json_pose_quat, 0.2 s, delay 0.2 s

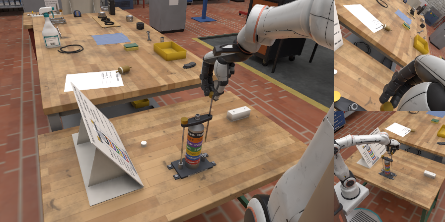R 525 -111 328, 2 -1 -100, 100 5 2, 14, tips 21 49 176, 34 83 177, 8 87 177, -15 61 80, -31 60 72. Base. Camera -100 295 725, 78 -30 -55, -34 -94 3
{"arm": {"position": [0.525, -0.111, 0.328], "rotation": [0.013, 0.690, 0.724, 0.003], "gripper": 0.014, "thumb": [0.021, 0.049, 0.176], "index": [0.034, 0.083, 0.177], "middle": [0.008, 0.087, 0.177], "ring": [-0.015, 0.061, 0.080], "little": [-0.031, 0.060, 0.072]}, "base": [0.000, 0.000, 0.000]}

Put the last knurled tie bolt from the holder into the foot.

{"arm": {"position": [0.526, -0.111, 0.302], "rotation": [0.014, 0.690, 0.724, 0.003], "gripper": 0.000, "thumb": [0.023, 0.069, 0.170], "index": [0.032, 0.073, 0.174], "middle": [0.008, 0.076, 0.172], "ring": [-0.015, 0.061, 0.079], "little": [-0.030, 0.059, 0.072]}}
